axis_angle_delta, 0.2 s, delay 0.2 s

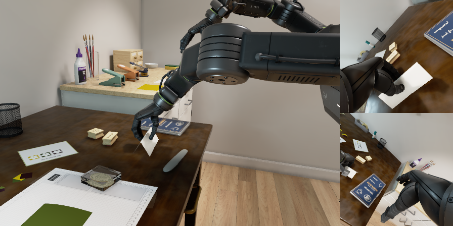R 515 -256 291, 0 0 -100, 100 0 0, 81, tips 13 -10 103, 18 89 104, 3 90 105, -11 90 102, -24 88 86. L 616 -19 37, 0 6 -100, -99 -12 -1, 17, tips 13 -22 104, 17 -52 105, 3 -51 106, -11 -52 102, -23 -56 92. Camera 350 698 349, 24 -92 -29, -96 -27 4

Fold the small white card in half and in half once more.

right rotation: -0.64 -0.77 0.10 0.1
left gripper: 0.2; thumb: 0.0 -0.7 0.0; index: 0.0 0.9 0.0; middle: 0.0 1.0 -0.1; ring: 0.0 0.8 0.0; little: 0.0 0.8 0.0
